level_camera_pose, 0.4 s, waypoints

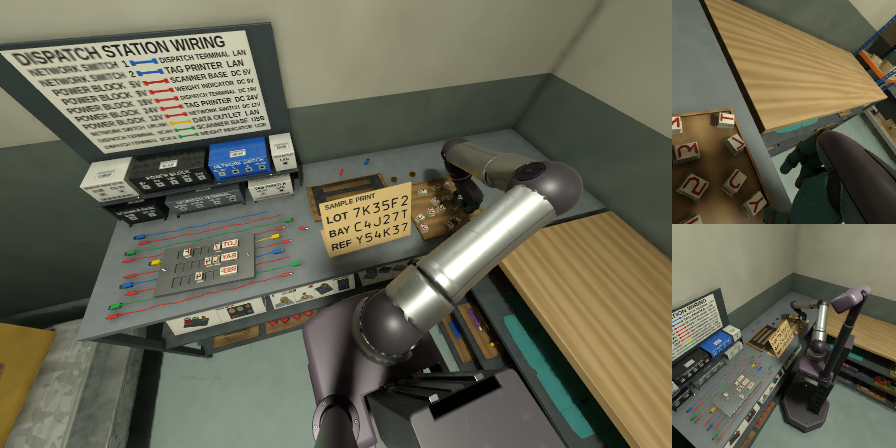R 464 653 520, -1 100 0, 77 1 -64, 25, tips 15 19 124, 15 75 126, 6 43 74, -10 40 66, -21 39 60. Base. Camera 772, 0 83 56, 100 0 0
R616663380499600500577501436025t500500500i500500500m500500500r500500500l500500500 B500500500

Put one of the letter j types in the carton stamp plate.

R625679384500600500570500429025r500500499
